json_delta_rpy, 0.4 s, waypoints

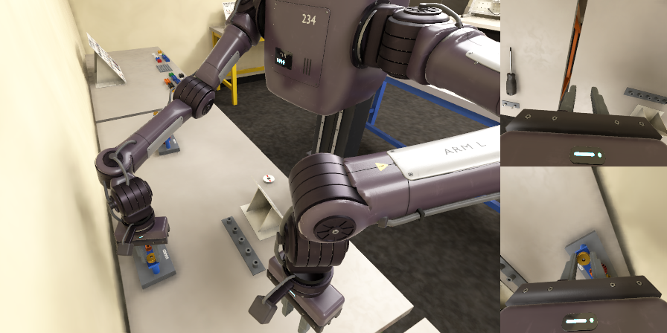R 565 -19 87, 1 0 -100, 85 -53 1, 24. L 430 344 211, 0 0 -100, 0 -100 0, 28. Base. Camera 630 475 699, -49 -63 -60, -79 61 0

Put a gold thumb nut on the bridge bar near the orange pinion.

{"right": {"position": {"x": 0.2, "y": -0.9, "z": -0.3}, "rotation": {"roll": -0.1, "pitch": 0.0, "yaw": -8.5}, "grip": 0.18}, "left": {"position": {"x": 0.1, "y": 0.0, "z": 0.0}, "rotation": {"roll": -0.2, "pitch": -0.2, "yaw": 0.0}}, "base": {"forward": 0.1, "left": 0.4, "turn_left": 0.0}}
